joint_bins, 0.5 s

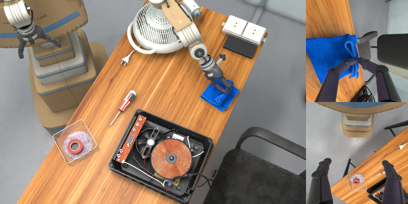R joints 150 -10 -93 82 -84 55 94, 284 5 262, 0 0 -100, 0 100 0, 126, tips 0 -74 146, 0 74 147. L joints 105 55 -122 49 -39 -4 -56, 591 674 53, 56 37 -74, 62 41 68, 0, tips 0 9 145, 0 -7 144. Torso joints 337. Camera 1157 239 1488, -39 8 -92, 30 95 -4

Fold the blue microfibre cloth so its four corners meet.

128 128 128 128 128 128 128 255 128 128 128 128 128 128 116 126 129 121 141 128 129 0 128 128 128 128 128 128 128
